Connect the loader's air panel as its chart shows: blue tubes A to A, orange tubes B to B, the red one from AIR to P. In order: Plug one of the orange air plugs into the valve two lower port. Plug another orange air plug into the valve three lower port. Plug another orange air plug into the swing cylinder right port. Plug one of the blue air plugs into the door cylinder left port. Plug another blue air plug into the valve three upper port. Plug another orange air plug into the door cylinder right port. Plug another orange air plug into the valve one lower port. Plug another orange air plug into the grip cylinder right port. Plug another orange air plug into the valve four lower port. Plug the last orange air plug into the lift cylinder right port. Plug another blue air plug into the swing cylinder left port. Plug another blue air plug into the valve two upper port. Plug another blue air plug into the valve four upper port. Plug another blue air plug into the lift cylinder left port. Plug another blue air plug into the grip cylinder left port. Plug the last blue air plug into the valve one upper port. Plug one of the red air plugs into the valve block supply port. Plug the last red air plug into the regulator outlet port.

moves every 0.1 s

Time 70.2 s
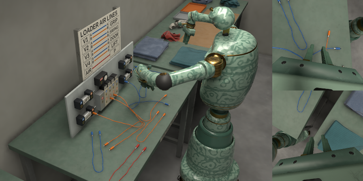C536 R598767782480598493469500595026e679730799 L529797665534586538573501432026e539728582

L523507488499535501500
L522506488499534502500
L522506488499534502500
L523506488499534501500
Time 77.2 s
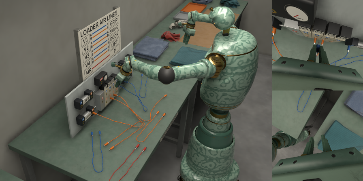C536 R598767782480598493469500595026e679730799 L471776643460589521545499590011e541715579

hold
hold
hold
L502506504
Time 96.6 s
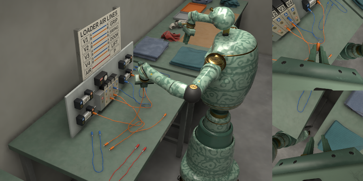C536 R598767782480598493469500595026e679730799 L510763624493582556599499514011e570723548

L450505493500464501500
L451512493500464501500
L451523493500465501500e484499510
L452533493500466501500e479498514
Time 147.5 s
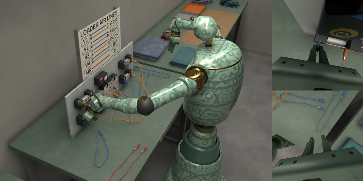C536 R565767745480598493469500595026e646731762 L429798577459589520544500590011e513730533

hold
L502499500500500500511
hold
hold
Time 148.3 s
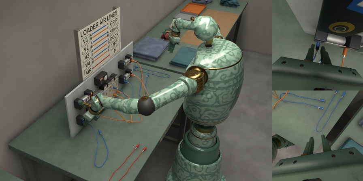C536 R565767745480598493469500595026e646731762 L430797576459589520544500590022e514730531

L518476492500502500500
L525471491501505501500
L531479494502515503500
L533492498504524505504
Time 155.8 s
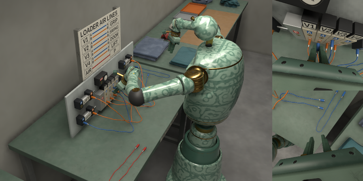C536 R565767745480598493469500595026e646730762 L467786640446580527545500589011e503733554

L497505507501500501500
L495502505
L494500503
L493499503
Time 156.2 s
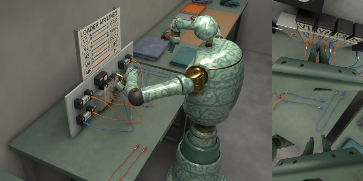C536 R565767745480598493469500595026e646730762 L465788643445579528545500589011e503735557

L492499504
L490499504
L488499505500499501500
L489500504
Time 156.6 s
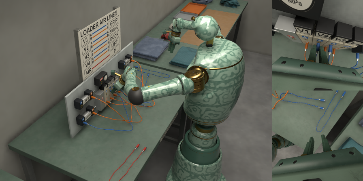C536 R566767745480598493469500595026e646730762 L463788644446580527545500589011e502735559

L490500503
hold
hold
hold
L497499500
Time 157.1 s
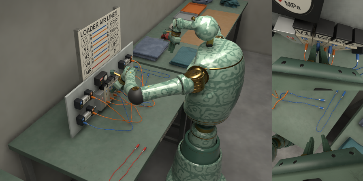C536 R566767745480598493469500595026e646730762 L463788645447580527545500589011e502735559

L501499499
L502499498
hold
hold
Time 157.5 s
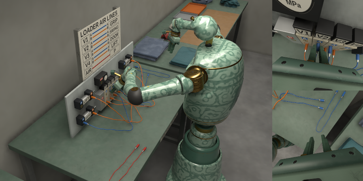C536 R565767745480598493469500595026e646730762 L463788645445579528545500589011e502735559

hold
L502499499500500500511
hold
hold
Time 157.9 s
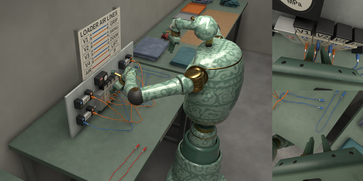C536 R565767745480598493469500595026e646730762 L463788644445579528545500589022e502735558

hold
L501498499
L506493497
L513486495
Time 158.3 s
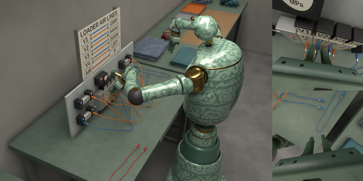C536 R565767745480598493469500595026e646730762 L464787644445579528545500589022e503734558

L525479495500503500500
L536475499499506499500
L545478512499511499500e498487502
L551486526500516499504e495491513
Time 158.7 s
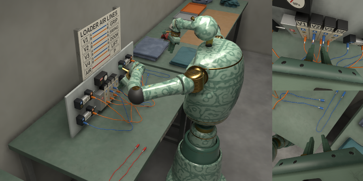C536 R565767745480598493469500595026e646730762 L478777644448579532552500585022e503730555

L552492535499520499500
L549494540499522499500
L545494546500522499500
L541493549500523499500
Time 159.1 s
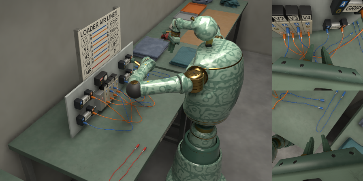C536 R565767745480598493469500595026e646730762 L499775661461580545575500566026e500729567

L536492552500523500500
L532491554500523500500
L531491555500523499500
L532492555500524499500
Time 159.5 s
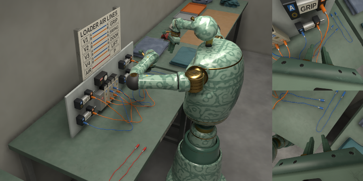C536 R565767745480598493469500595026e646730762 L513771684478581555593500537026e500729586

L534494554500524500500
L535496552500523500500
L537500550500522500500
L538505547500522500500
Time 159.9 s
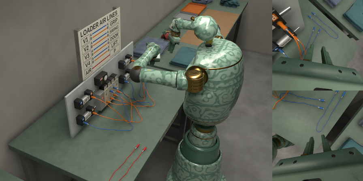C536 R565767745480598493469500595026e646730762 L528770706498582557600500504026e505730607

L532515539500518500500
L524524528501513500500
L513525515501507500500
L504519505
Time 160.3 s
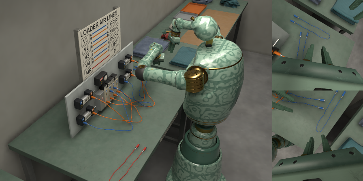C536 R565767745480598493469500595026e646730762 L539779718509582556599500483026e512737619

L500511500
hold
hold
hold
hold
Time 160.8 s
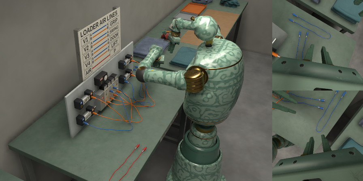C536 R565767745480598493469500595026e646730762 L539782719509582557599500483026e513739618

hold
L499499499
hold
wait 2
B500497500
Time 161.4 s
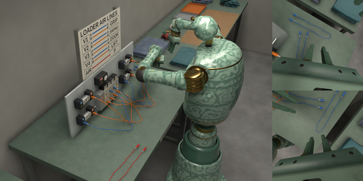C536 R565767745480598493469500595026e646730762 L538781718509582557599500483026e513739618

B500488500
B500476500
B500468500
B499467500
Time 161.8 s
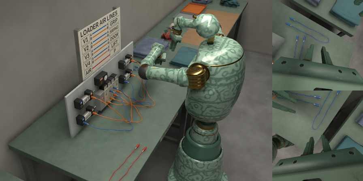C536 R570767755480598493469500595026e650730770 L543782728509582557599500483026e517739626

B499471500
B500481500
hold
hold
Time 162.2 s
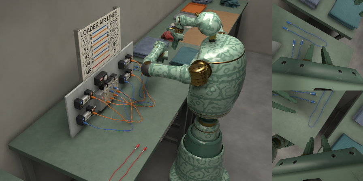C536 R573767760480598493469500595026e654730777 L546782734509582556599500483026e521739634

hold
hold
hold
hold
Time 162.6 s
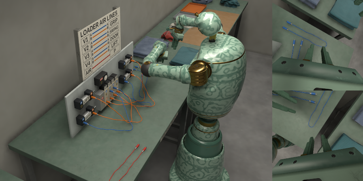C536 R574767760480598493469500595026e654730777 L546782734509582557599500483026e521739634

hold
hold
hold
L494504502500499500500
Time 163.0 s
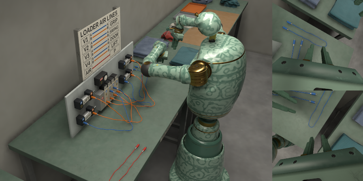C536 R573767760480598493469500595026e654730777 L546782734509582557599500484026e521739634

L485510504500497500500
L475518506500494500500
L468523509500493500500
L465525510500493500500
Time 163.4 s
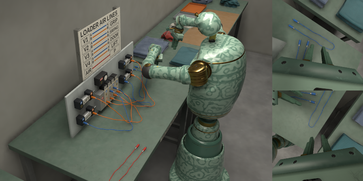C536 R573767760480598493469500595026e653730777 L535790737505582557600500491026e522743634

L467523509500493500500
L474517506501494500500
L483511504501496500500
L492505502
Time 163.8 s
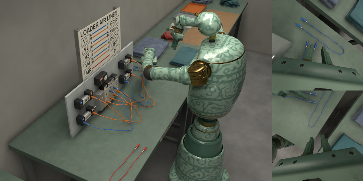C536 R573767760480598493469500595026e653730777 L525797740501582557600499498026e525747636

L498501500500499501500
hold
hold
L500503502499502500500
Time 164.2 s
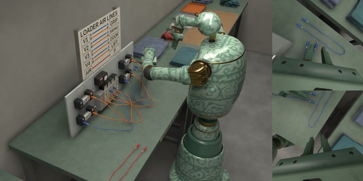C536 R573767760480598493469500595026e654730777 L525797740501582557600500499026e525747636

L500508505498505500500
L501517508496509500500
L500525509495511500500
L500532507497508501500
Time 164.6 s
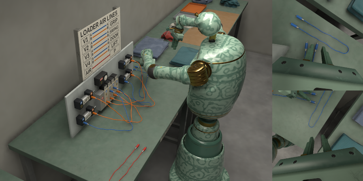C536 R573767760480598493469500595026e653730777 L525805743508585552599499486026e531749643

L501536503
L500531500
L500522500500500500500
L500514500
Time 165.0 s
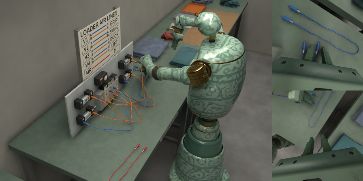C536 R573767760480598493469500595026e653730777 L525817744509585551599500484026e538754647

L500509500
L500504500
hold
hold
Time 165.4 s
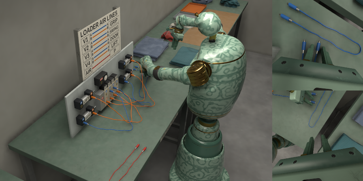C536 R573767760480598493469500595026e653730777 L525819743508585551599500484026e540754648

hold
hold
L500501500500500500492
hold
hold
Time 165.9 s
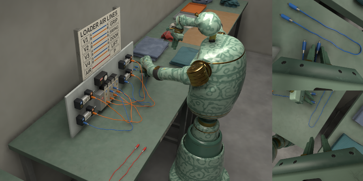C536 R573767760480598493469500595026e653730777 L525819743508585551599500484018e540754648

L501501500500500500492
hold
L501501500500500500495
hold
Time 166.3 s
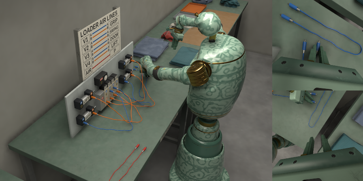C536 R573767760480598493469500595026e653730777 L524819744508585551599501484011e540754648

hold
hold
L502501500500500499500
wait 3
L501492500495500501500
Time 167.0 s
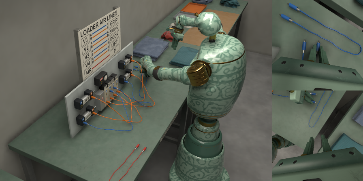C536 R573767760480598493469500595026e654730777 L525819743508586551599500484011e540755648

L502481500490500501500
L504465498488500502500
L508453495489500502500e491471505
L512445493493500501500e481470495
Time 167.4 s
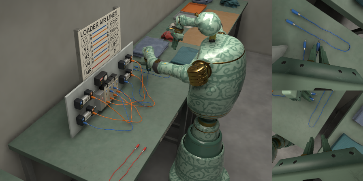C536 R573767760480598493469500595026e654730777 L527803743505593537599501485011e539745652

L514441491
L510440486499498499500
L504441480500495499500
L491450469501490499500
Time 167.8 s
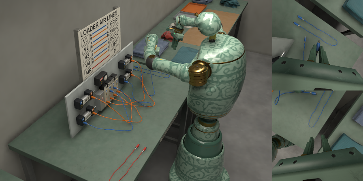C536 R573767760480598493469500595026e654730777 L530778736503593538599500490011e528734645

L478460460501485499500
L469470454502481500500
L465477451502479500500e472481450
L465485447502478500500e476484447
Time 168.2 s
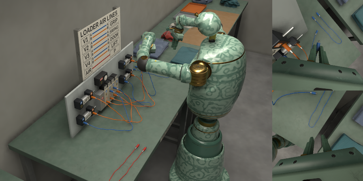C536 R573767760480598493469500595026e654730777 L517766717492591541598501518011e515725626

L467492445502478500500
L469499443502478500500
L470503442502477501500
L471506441502477501500
